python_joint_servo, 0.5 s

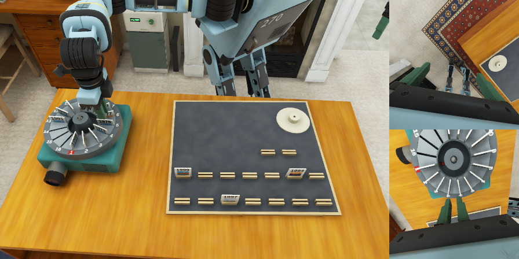R joints 104 125 -78 95 -85 94 -83, 139 -719 183, -1 0 -100, -80 60 0, 14. L joints 124 37 -75 113 108 -106 80, 407 145 284, 0 0 -100, 0 -100 0, 110. Torso joints 438. Base. Camera 736 -804 818, -50 34 -80, 56 83 0
right.servo_j([1.807, 2.187, -1.359, 1.656, -1.476, 1.642, -1.444])
right.gripper.move(0.014)
left.servo_j([2.171, 0.644, -1.304, 1.980, 1.882, -1.854, 1.404])
left.gripper.move(0.110)
torso.move(0.438)
base.move(0.000, 0.000, 0.000)

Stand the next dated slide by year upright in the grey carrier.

right.servo_j([1.799, 2.080, -1.331, 1.876, -1.461, 1.635, -1.126])
right.gripper.move(0.018)
left.servo_j([2.169, 0.644, -1.304, 1.981, 1.881, -1.853, 1.404])
